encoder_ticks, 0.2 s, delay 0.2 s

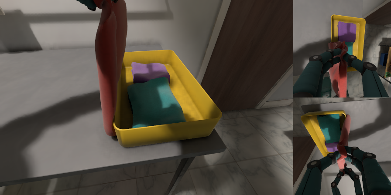R joints 107 34 -72 122 80 -97 21, 364 12 1042, 42 -3 -91, 1 100 -3, 4, tips 0 -11 143, 12 10 145, -12 11 145. L joints 97 44 -67 97 -92 81 -16, 497 10 1042, 21 -22 -95, -3 -98 21, 2, tips 0 10 143, 12 -9 146, -12 -10 146. Torso joints 480. Base. Head -8 42. Camera 191 -12 1041, 74 -10 -67, -14 -99 0
3267,2436,1226,3441,2955,946,2284,4,0,-11,143,12,10,145,-12,11,145,3152,2545,1287,3146,1002,2967,1864,2,0,10,143,12,-9,146,-12,-10,146,480,0,0,2048,1956,2526

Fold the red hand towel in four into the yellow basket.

3225,2509,1231,3475,2984,955,2239,0,0,-2,139,12,4,142,-12,4,142,3174,2453,1264,3062,1002,2985,1871,0,0,1,140,12,-2,143,-12,-2,142,480,0,0,2048,1957,2525
